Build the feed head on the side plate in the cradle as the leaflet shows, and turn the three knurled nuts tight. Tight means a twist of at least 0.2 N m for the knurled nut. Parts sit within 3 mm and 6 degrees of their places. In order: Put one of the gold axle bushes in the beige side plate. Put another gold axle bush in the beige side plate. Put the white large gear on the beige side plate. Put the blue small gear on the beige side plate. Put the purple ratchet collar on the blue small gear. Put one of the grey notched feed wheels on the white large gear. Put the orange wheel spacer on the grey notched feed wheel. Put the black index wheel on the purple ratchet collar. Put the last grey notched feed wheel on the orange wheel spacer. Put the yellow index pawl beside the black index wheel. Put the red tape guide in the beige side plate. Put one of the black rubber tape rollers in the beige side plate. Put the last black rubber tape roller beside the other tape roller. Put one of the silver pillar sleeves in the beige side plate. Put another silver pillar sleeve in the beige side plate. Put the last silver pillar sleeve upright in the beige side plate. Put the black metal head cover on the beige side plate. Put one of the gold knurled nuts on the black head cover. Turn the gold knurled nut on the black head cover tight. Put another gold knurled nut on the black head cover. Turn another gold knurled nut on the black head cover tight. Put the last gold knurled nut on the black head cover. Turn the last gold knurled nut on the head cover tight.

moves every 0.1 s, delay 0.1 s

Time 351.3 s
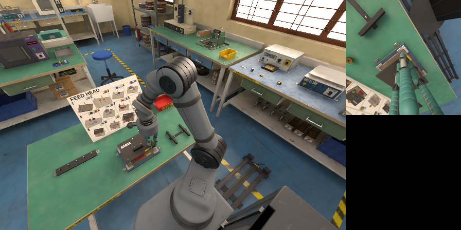C547 R466674355500600500556500417025e499555334

R500500500500560500500
R500500500500552500515
R500500500500510500510
R500500500500466500500
R499500500500444500500
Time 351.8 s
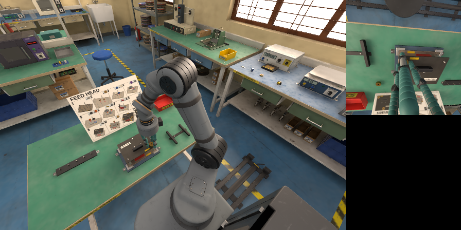C547 R466674355500600500496500400035e499556334

R500500500500440500500
R500500500500440500500
R500500500500440500500
R500500500500440500500
R500500500500440500500
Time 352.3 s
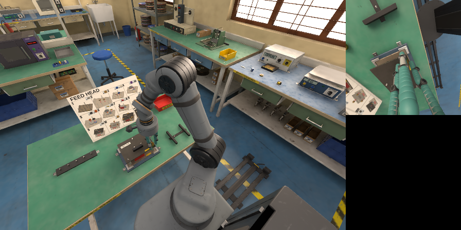C547 R466674355500600500588500453035e498555334

R500500500500441500500
R500500500500440500500
R500500500500441500500
R500500500500441500500
R500500500500441500500e503502499
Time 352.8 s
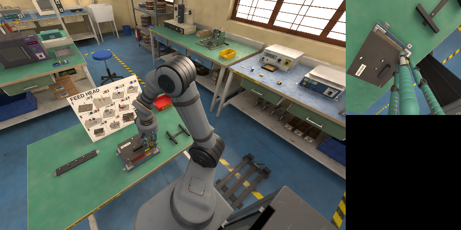C547 R466674355500600500581500559035e498555334

R500500500500441500500
R501500500500441500500
R500501501500440500500
R500501500500440500500
R500500500500440499500
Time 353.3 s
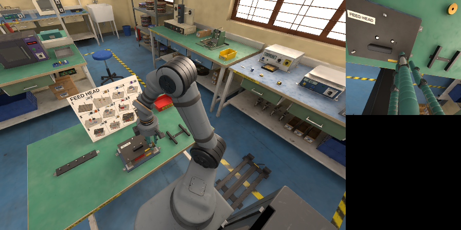C547 R466674355500600500483500599035e499555334

R500499500500440500500
R500500500500440500500
R500500500500441500500
R500500500500441500500
R500500500500441500500
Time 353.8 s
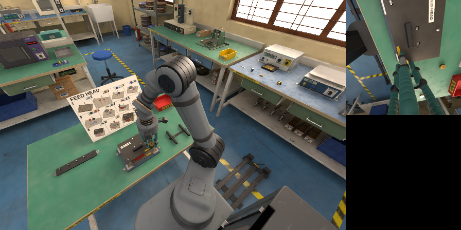C547 R466674355500600500404500528035e498555334

R500500500501445500500
R500500500501465500500
hold
hold
hold
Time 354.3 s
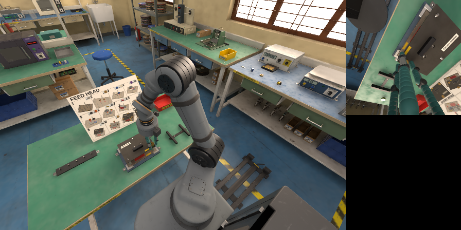C547 R466674355500600500407500464035e498555334

R500500500500525500482
R500500500500549500500e501503500
R500500500500559500500
R501500500500559500500
R500500500500560500500
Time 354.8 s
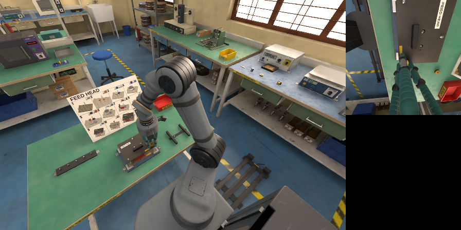C547 R466674355500600500405500532026e498555334

R500500500500560500500
R500500500500560500500
R500500500500560501500
R500500500500560501500
R500500500500560500500e503502499
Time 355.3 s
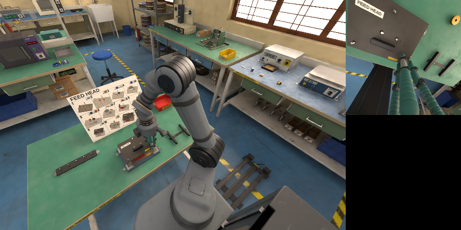C547 R466674355500600500487500599025e498555334

R500500500500560500500
R500500500500560501500
R500500500500559501500
R500500500500559500500
R500500500500559500500
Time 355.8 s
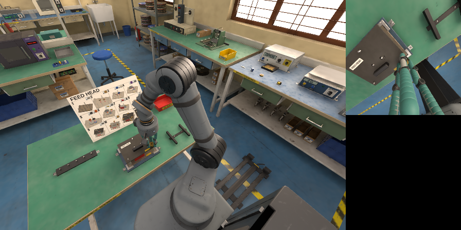C547 R466674355500600500583500555025e498555334

R500500500500560500500
R500500500500560500500
R500500500500560500500
R500500500500560500500
R500500500500560500500e503502499
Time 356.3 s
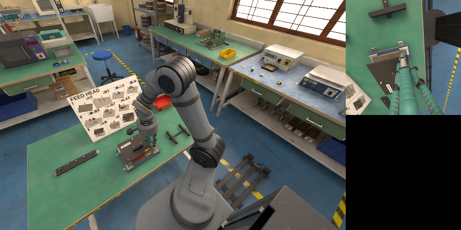C547 R466674355500600500586500449025e498555334

R500500500500560500500
R500500500500560500500
R500500500500559500500
R499500500500552500515
R500500500500510500510
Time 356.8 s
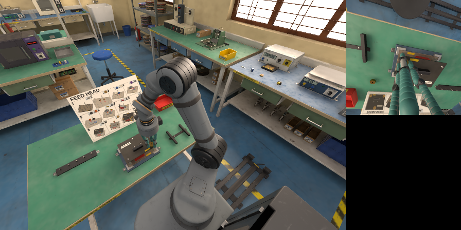C547 R466674355500600500493500400025e499556334

R500500500500465500500
R500500500500444500500
R499500500500441500500
R500500500500440500500
R500500500500440500500
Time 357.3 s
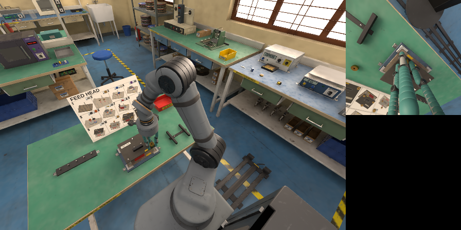C547 R466674355500600500559500419035e498555334

R500500500500441500500
R500500500500440500500
R500500500500441500500e502501499
R500500500500440500500
R501500500500440500500
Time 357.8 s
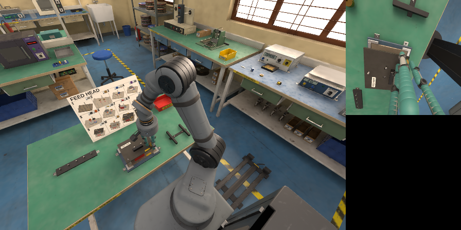C547 R466674355500600500598500517035e498555334

R500500500500440500500
R500500500500440500500
R500500500500441500500
R500500500500441500500
R500501500500441500500
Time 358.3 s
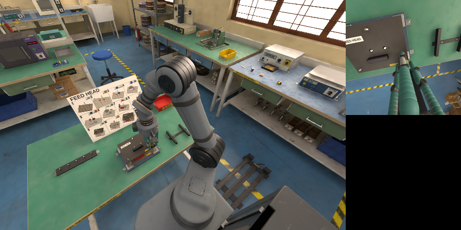C547 R466674355500600500527500596035e498555334

R500501500500440500500
R500500500500440499500
R500499500500441499500
R499500500500441500500
R500500500500441500500e503503499
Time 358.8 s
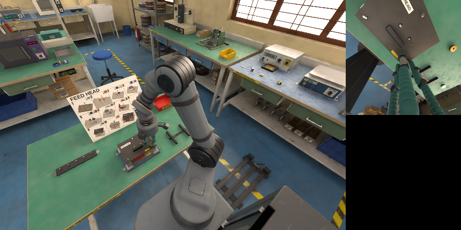C547 R466674355500600500425500566035e498555334

R500500500500441500500
R501500500500440500500
R500500500500444500500
R500500500500466500500
R500500500500488500500
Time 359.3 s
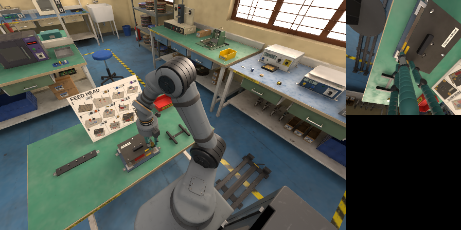C547 R466674355500600500405500469035e498555334

hold
R500500500500500500500
hold
R500500500
R500500500500504500482
R500500500500525500500
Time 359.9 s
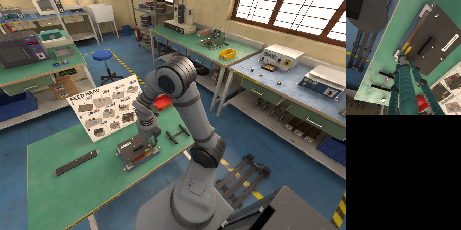C547 R466674355500600500407500464035e498555334

R500500500500547500500
R500500500500557500500
R500500500500560500500
R500500500500560500500
R500500500500560500500
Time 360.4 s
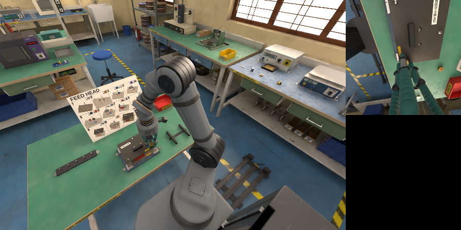C547 R466674355500600500409500542026e498555334

R500500500500559500500e502501499
R500500500500560500500
R500500500500560500500
R500500500500559500500
R500500500500559500500
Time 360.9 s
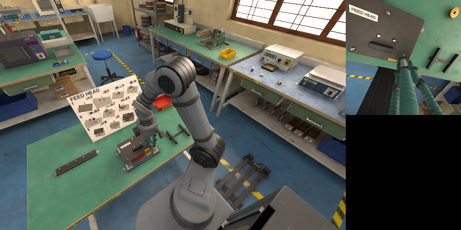C547 R466674355500600500499500600026e498555334

R500500500500560500500
R500500500500560500500
R500500500500560500500e503502499
R500500500500560500500
R500500500500560500500
